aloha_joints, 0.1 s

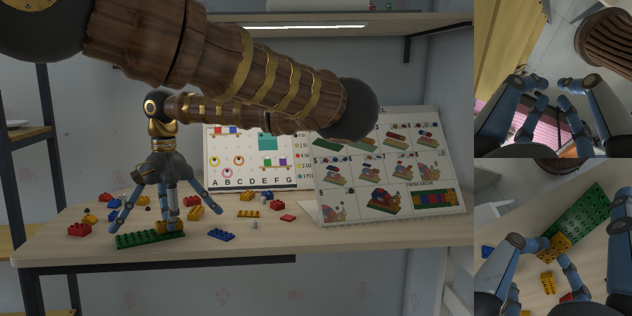R joints 55 73 -101 126 70 -92 39, 521 -183 35, 0 0 -100, 84 54 0, 25, tips 0 -22 178, 131 0 170, 0 23 178, -131 0 169. L joints 96 91 -70 140 -74 102 -44, 387 428 295, 0 0 -100, 0 -100 0, 30, tips 0 25 178, 25 0 178, 0 -25 178, -25 0 178. Torso joints 380. Camera -227 -487 374, 96 17 -23, 17 -99 -2
[1.667, 1.596, -1.217, 2.441, -1.285, 1.776, -0.767, 0.15, 0.000, 0.025, 0.178, 0.025, 0.000, 0.178, 0.000, -0.025, 0.178, -0.025, 0.000, 0.178, 0.964, 1.274, -1.754, 2.205, 1.225, -1.598, 0.689, 0.13, 0.000, -0.022, 0.178, 0.131, 0.000, 0.170, 0.000, 0.023, 0.178, -0.131, 0.000, 0.169, 0.380]

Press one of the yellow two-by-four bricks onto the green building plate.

[1.667, 1.596, -1.217, 2.441, -1.285, 1.776, -0.767, 0.15, 0.000, 0.025, 0.178, 0.025, 0.000, 0.178, 0.000, -0.025, 0.178, -0.025, 0.000, 0.179, 0.965, 1.268, -1.761, 2.201, 1.218, -1.596, 0.692, 0.05, 0.000, -0.001, 0.165, 0.136, 0.000, 0.166, 0.000, -0.007, 0.159, -0.136, 0.000, 0.166, 0.380]
